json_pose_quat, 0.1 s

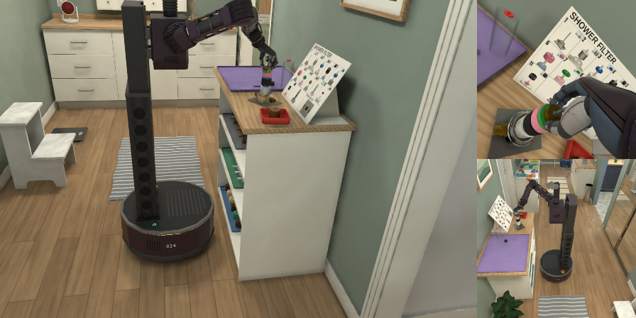R 487 -94 1032, 0 0 -100, 100 -9 0, 24, tips 10 21 104, 20 57 105, 6 59 105, -8 34 49, -18 33 44. Base. Camera -34 -1785 1463, 21 86 -46, 98 -21 5
{"arm": {"position": [0.487, -0.094, 1.032], "rotation": [0.003, -0.737, -0.676, 0.000], "gripper": 0.024, "thumb": [0.010, 0.021, 0.104], "index": [0.020, 0.057, 0.105], "middle": [0.006, 0.059, 0.105], "ring": [-0.008, 0.034, 0.049], "little": [-0.018, 0.033, 0.044]}, "base": [0.000, 0.000, 0.000]}

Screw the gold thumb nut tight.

{"arm": {"position": [0.488, -0.094, 1.032], "rotation": [-0.001, -0.868, -0.497, 0.001], "gripper": 0.009, "thumb": [0.014, 0.032, 0.101], "index": [0.019, 0.054, 0.104], "middle": [0.005, 0.052, 0.102], "ring": [-0.009, 0.035, 0.048], "little": [-0.018, 0.034, 0.044]}}
